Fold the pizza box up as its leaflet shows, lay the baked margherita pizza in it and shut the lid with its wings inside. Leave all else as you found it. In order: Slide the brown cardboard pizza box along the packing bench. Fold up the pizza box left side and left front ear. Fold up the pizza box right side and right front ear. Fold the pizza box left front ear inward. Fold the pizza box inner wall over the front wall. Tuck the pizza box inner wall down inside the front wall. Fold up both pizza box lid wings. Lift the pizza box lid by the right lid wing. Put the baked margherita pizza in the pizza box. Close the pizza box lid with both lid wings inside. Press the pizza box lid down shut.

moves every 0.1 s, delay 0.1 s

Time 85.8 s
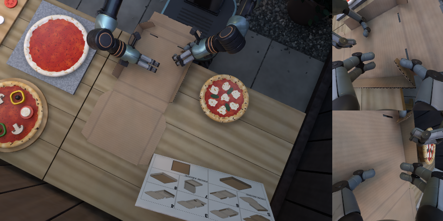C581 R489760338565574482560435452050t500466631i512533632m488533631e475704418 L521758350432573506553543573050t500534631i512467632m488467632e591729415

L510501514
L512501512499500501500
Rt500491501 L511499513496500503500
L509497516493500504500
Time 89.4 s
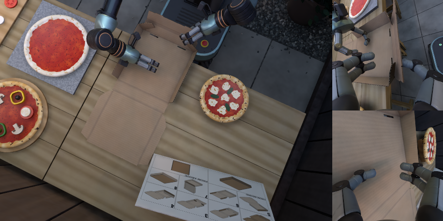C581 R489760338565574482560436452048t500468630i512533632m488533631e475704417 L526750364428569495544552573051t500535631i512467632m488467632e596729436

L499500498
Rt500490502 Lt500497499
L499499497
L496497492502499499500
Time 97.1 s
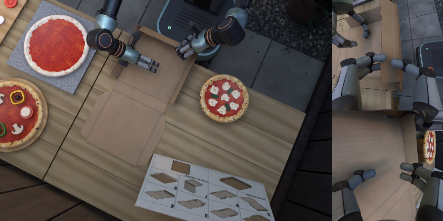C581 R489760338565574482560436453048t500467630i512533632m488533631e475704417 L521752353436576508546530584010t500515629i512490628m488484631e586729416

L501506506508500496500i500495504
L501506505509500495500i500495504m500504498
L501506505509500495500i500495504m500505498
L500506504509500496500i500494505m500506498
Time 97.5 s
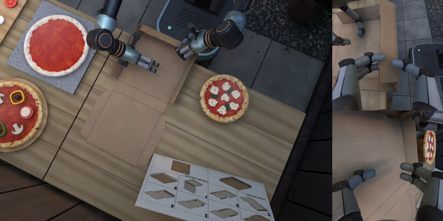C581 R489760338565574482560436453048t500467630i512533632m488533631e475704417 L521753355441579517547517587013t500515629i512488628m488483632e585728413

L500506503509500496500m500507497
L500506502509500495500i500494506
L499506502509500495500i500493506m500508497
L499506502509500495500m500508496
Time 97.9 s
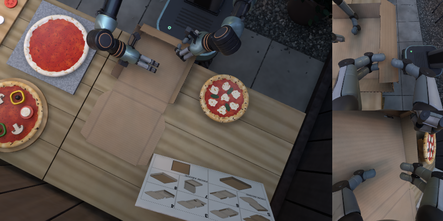C581 R489760338565574482560436452048t500467630i512533632m488533631e475704417 L522753355445579526547504588013t500515629i512488629m488483632e584727408

L499506502509500495500i500492506
L499506501509501495500m500509495
L499506502509501495500i500491507
L499507502509500495500
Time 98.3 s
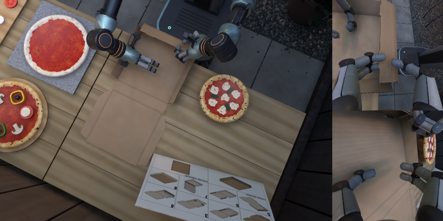C581 R489760338565574482560436452048t500467630i512533632m488533631e475704417 L521753355449578536548491587013t500515629i512488629m488483632e582726402

L499507502509500496500i500490507m500510494
L499506503506500497500i500489508
hold
Li500488508m500510493
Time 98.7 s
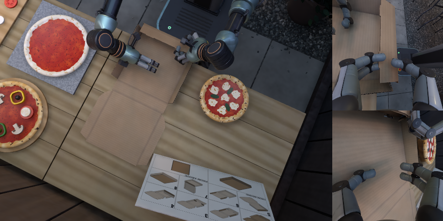C581 R489760338565574482560436452048t500467630i512533632m488533631e475704417 L521753354453577544547480586012t500515629i512489629m488484632e580724398

Lm500511493
Li500487509
L500505505500500499500m500511492
L501505507499500500500i500486509m500512492
L502505508498500500500i500485509
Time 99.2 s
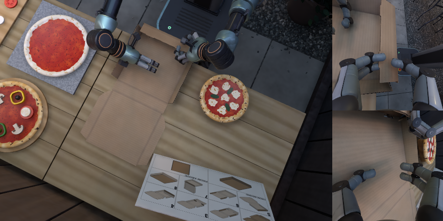C581 R489760338565574482560436452048t500467630i512533632m488533631e475704417 L521753354452577543547481586012t500515629i512489629m488484632e580724398

L502505508498500500500m500512491
L502506508498500500500i500484509m500513491
L502506508498501500500
L502507508498501499500i500483509m500513490
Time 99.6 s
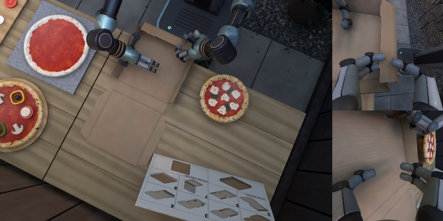C581 R489760338565574482560436452048t500467630i512533632m488533631e475704417 L522753356450577539547487587012t500515629i512488629m488484632e582726402

L502507508498500499500m500514490
L503508509499500500500i500482509
L503509510499500500500m500514489
L503510510499500499500i500481510m500515489
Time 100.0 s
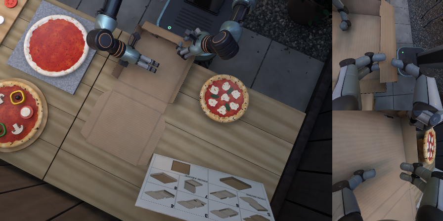C581 R489760338565574482560436452048t500467630i512533632m488533631e475704417 L523754358449578536548491587012t500515629i512488629m488484632e583727406

L503511509499500499500i500480510
L503512509499500499500m500515488
L503512509499500499500i500479510
Li500478510m500516488
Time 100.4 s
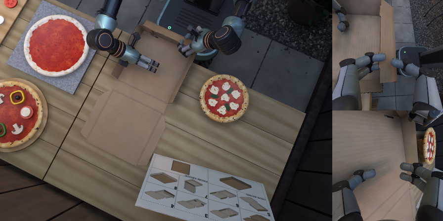C581 R489760338565574482560436453048t500467630i512533632m488533631e474704417 L524755361447578532548497588012t500515629i512489629m488484631e585728410

Rt500492502 Li500477511
Lm500516488
Li500476512
L500509503501499497500t500504500i500470510m500512488
L499505501499498499500t500513500i500458508m500503490
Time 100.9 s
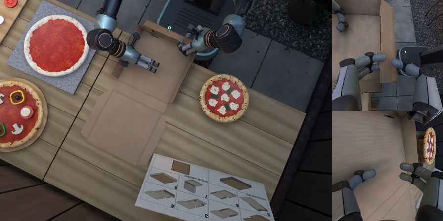C581 R489760338565574482560436453048t500467630i512533632m488533631e474704417 L524755361446578531548498588012t500516629i512489629m488484631e586728412

L498500500497498500500i500455507m500501490
L498496499495498501500i500457505m500504490
L497493500494498502500i500462503
L498491501494499502500i500466503m500515489
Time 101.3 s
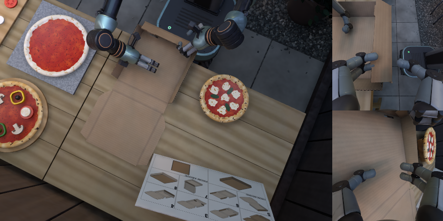C581 R489760338565574482560436452048t500467630i512533632m488533631e474704417 L524754361443579525546505589041t500528629i512472630m488467632e586729414

L499490501494499503500m500519489
L499489501493499503500i500470504m500522489
L499488500493500503500i500471504m500524488
L500488500493500504500i500471504m500525487
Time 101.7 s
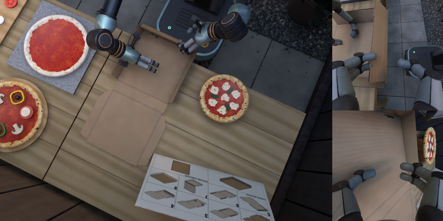C581 R489760338565574482560436452048t500468630i512533632m488533631e475704417 L524750362439578517545516588044t500529629i512470630m488464631e588729418

R501512504 L501488501493499505500i500472504m500526486
Rt500490503 L503489503493499505500m500527486
Rt500489503 L505490506494499505500i500471505m500528486
Rt500488503 L506493508494499505500m500528485
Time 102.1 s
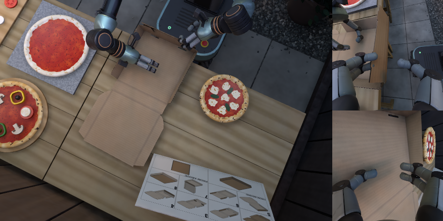C581 R489760338565574482560436453045t500471629i512533632m488533631e475704417 L525746363434574511545527585042t500528629i512473631m488466631e591730423

Rt500487503 L507495511493499505500i500470505m500528485
Rt500486503 L509498515493499504500m500528484
Rt500485503 L509501517494499504500i500468504m500529484
L506500511i500467503m500530484
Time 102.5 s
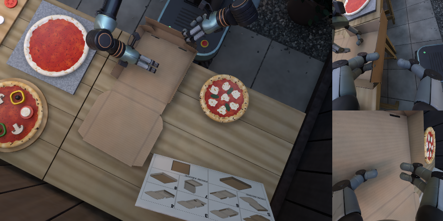C581 R489760338565574482560436452045t500471629i512533632m488533631e475704417 L528747369430571505543537582040t500528629i512476631m488467631e596729431

Rt500484503 Li500466503
L502496501499498501500i500465503m500531483
Li500502498m500500501
Li500522496m500483511
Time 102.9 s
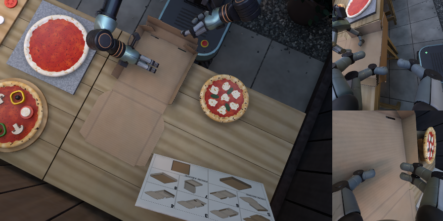C581 R489760338565574482560436453050t500466630i512533632m488533631e475704417 L530746371428569503542540582040t500528629i512447635m488495617e599729436

Li500524496m500480512
Rt500490502 Li500515497m500486507
L499502500
Rt500491502
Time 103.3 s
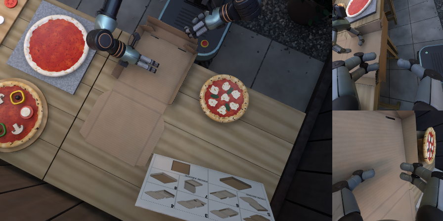C581 R489760338565574482560436453050t500465630i512533632m488533631e474704417 L530746371428569503541540582038t500528629i512470631m488476629e599729437

hold
hold
Rt500492502 L505502504500501500500
L509504509500502500500
Rt500492502 L509506510
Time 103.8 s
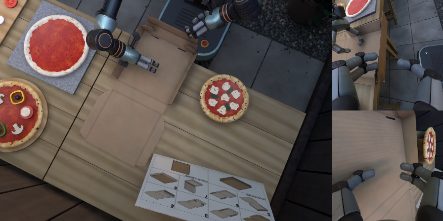C581 R489760338565574482560436453050t500466630i512533632m488533631e474704417 L530747372428569503542540582038t500528629i512473631m488474630e601728437

L506508508500501500500
Rt500492502 L503512506499501500500
L501514503
Rt500493502 L498508497
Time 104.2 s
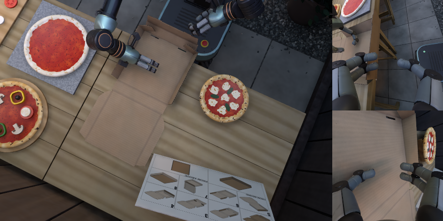C581 R489760338565574482560436453049t500466630i512533632m488533631e474704417 L534750375428569504543540581038t500528629i512473631m488474630e606727441

L495501491
L493498489500499501500
L493497489
L494497489501500500500
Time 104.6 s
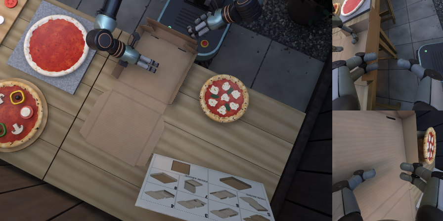C581 R488760338565574482560436453049t500467630i512533632m488533631e474704417 L532753373427569503543541580038t500528629i512473631m488474630e605728439

L493498490m500499500
L493500490
L493500490500499499500
L493500490499499499500
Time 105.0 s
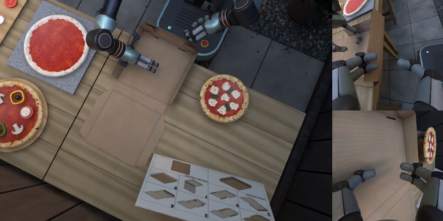C581 R488760338565574482560436453049t500467630i512533632m488533631e474704417 L529752369427569504543541581038t500528629i512473631m488473630e601729434

L492501490
Rt500493502 L492501489499500500500
L493501490499499500500
L493501490499499499500
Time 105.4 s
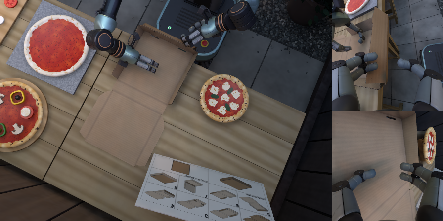C581 R488760338565574482560436453048t500467630i512533632m488533631e474704417 L526752365428569502542541581038t500528629i512473631m488473630e597729431

L493503490m500499501
L493505490
L493506492500500499500
L493508492500499498500
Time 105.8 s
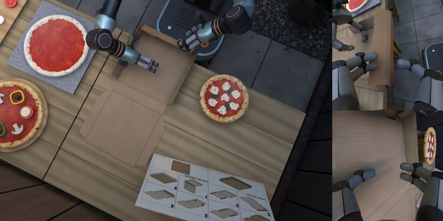C581 R488760338565574482560436453048t500468630i512533632m488533631e474704417 L524753361428570501542542581038t500528629i512473631m488473630e594730428

L493509493501499497500
L494509495503500497500
L495509496504500497500
L496509497504500497500
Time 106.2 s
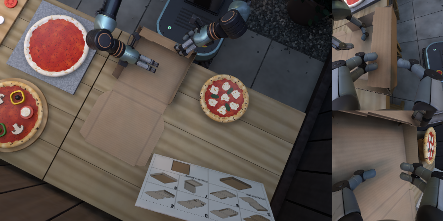C581 R488760338565574482560436453048t500468630i512533632m488533631e474704417 L521755358430572501542540581038t500528629i512473631m488473630e590729425

L496510498505499496500
L497510499505499496500m500497505
L498511499505500496500
Rt500492503 Lm500495508
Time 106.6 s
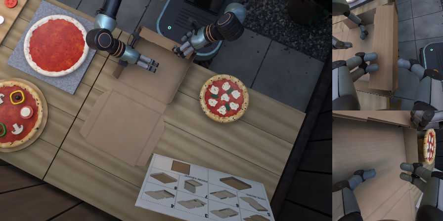C581 R488760338565574482561435454048t500468630i512533632m488533631e474703417 L520756357433574503543535583037t500528629i512473631m488476626e587729423

Lm500494508
Lm500492509
Lm500491510
Lm500491511
Rt500492502 L499507501m500490511
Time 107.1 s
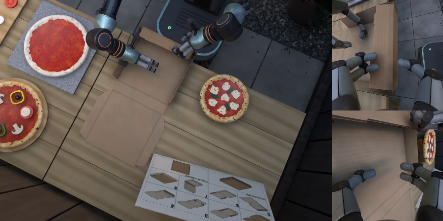C581 R488760338565574482561435454048t500467631i512533632m488533631e474703417 L520756357434575504543534584037t500528629i512473631m488476627e586729423

L499504501502501500500m500489511
L498502502501501501500m500488510
L498500502500500501500m500488508
L498499502499500501500m500488506
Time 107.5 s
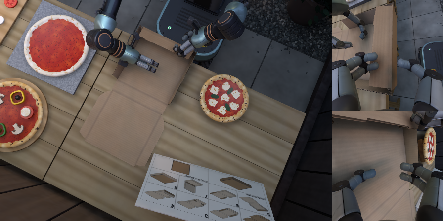C581 R488760338565574482561436454048t500467631i512533632m488533631e474703417 L520755357434575503543534583038t500528629i512473631m488474632e586729424

L499498502499501502500
L500498503499501502500m500494501
L502498503498500501500m500499499
Rt500491502 L502498504498500501500m500501498
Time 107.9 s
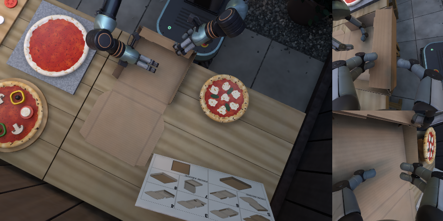C581 R488760338565574482560436453048t500467631i512533632m488533631e474704417 L520754359432574501543538582043t500528629i512473631m488465637e587729426

L503499505499501501500m500502498
L504500505500501502500m500504497
L504501504m500505497
L503503504501500502500m500505497
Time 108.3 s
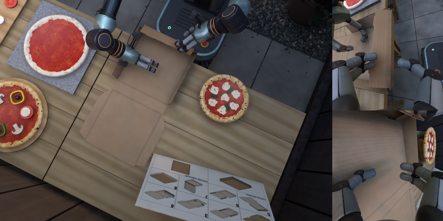C581 R488760338565574482560436453048t500467631i512533632m488533631e474704417 L522753361431572500542540581041t500528629i512473631m488467634e589729429

L501504503502501501500m500505497
L500505500502501500500m500504498
L498505497502500499500
L498505496503500499500
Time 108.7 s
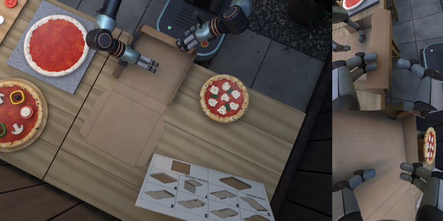C581 R488760338565574482560436453048t500467631i512533632m488533631e474704417 L523755362430571502543539581039t500529629i512473631m488473630e591729429

Rt500491502 L497505496503500498500m500502500
L498506497503500498500
L498506498503500498500
L498506498503500497500
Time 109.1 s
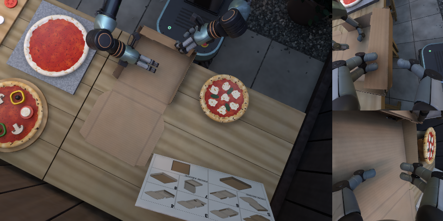C581 R488760338565574482560436453049t500467631i512533632m488533631e474704417 L522755361431572504543536583038t500528629i512473631m488473629e590729427

L498506498503499497500m500501502
hold
Lm500500503
Lm500500503
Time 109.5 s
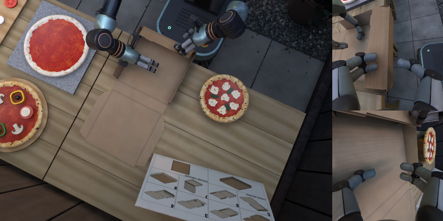C581 R488760338565574482560436453049t500467631i512533632m488533631e474704417 L521756360433574505543534584038t500528629i512473631m488473629e589729425

Lm500500503
hold
Rt500491502 L499505501m500501503
Lm500501503
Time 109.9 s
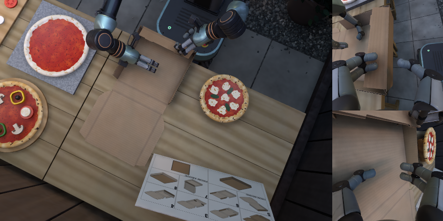C581 R488760338565574482561436453049t500467631i512533632m488533631e474704417 L521756360433574505543534584039t500528629i512473631m488473630e589729426

L499506501
L499507501502501499500m500501503
L500508502
L500510502502501499500
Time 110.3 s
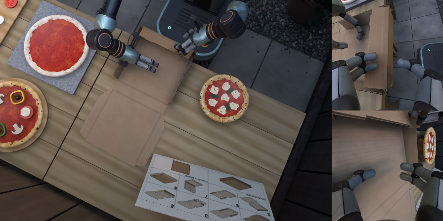C581 R488760338565574482561436453049t500467631i512533632m488533631e474703417 L521756360433574505543534583039t500528629i512473631m488473630e589729425

L500511502
L500512501503501498500m500502504
L500513501504501498500
L500514501
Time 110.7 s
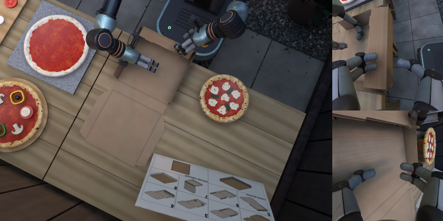C581 R488760338565574482561435454049t500467631i512533632m488533631e474703417 L521756360433574505544534583039t500528629i512473631m488472629e589729425

L500516501505500498500
hold
hold
L500512501m500503506
L499509500
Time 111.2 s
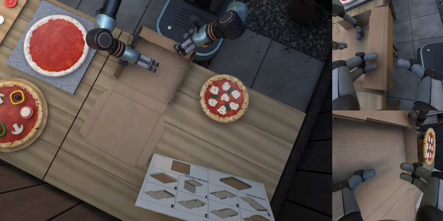C581 R488760338565574482561435454049t500467631i512533632m488533631e474703417 L521756360433574505544534583039t500528629i512473631m488472629e589729425

L499507499m500503506
L498505499
L497505498503500499500
L496505496502501500500m500500504
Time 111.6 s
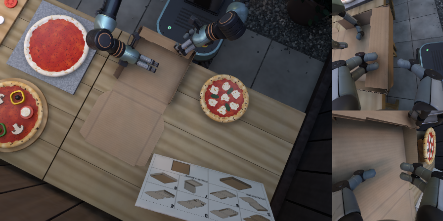C581 R488760338565574482561435453049t500467631i512533632m488533631e474704417 L521756359434575507545532584037t500528629i512473631m488475631e588729424

L496505495501501500500m500498504
L496505494500500500500m500495504
L495505493m500492504
L496505493500500500500m500489505
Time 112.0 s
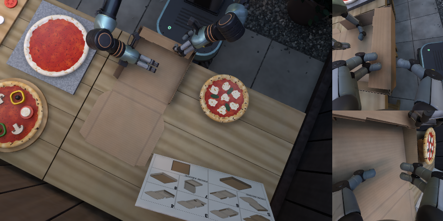C581 R488760338565574482561435454049t500467631i512533632m488533631e474703417 L520755358433574506545533583034t500528629i512473631m488481630e588729422

L497506495m500487506
L499507497m500484506
L499507498m500483506
Lm500481507
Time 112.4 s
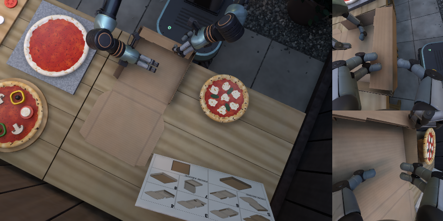C581 R488760338565574482561435454049t500467631i512533632m488533631e474703417 L520756357433574506545534583035t500528629i512473631m488480628e587729422

Lm500481507
Lm500480507
R502510504 Lm500480507
R502503505500501497500 Lm500481507
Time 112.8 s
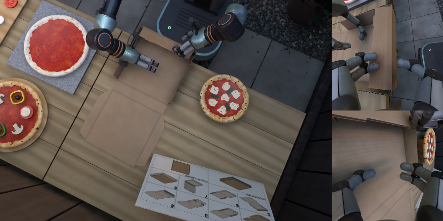C581 R488760338565574482561435454049t500467631i512533632m488533631e474703417 L520756357433574505544534583037t500528629i512473631m488476629e587729423

R502494506500501498500 Lm500481507
R501488506499501499500
R499483504498501500500t500501500 Lm500490505
R497481507498501502500t500506499 Lm500498503
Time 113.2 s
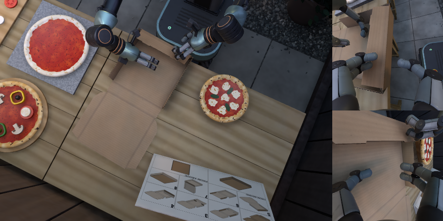C581 R489757340565574481560435454057t500459633i512533632m488533631e476708421 L519756356433574505544534583045t500529629i512473631m488459633e587729422

R494481511497500504500t500507498 Lm500503502
R492484513497499505500 Lm500507501
R491489514498499505500 Lm500510500
R490494516498499505500t500501500 Lm500512499
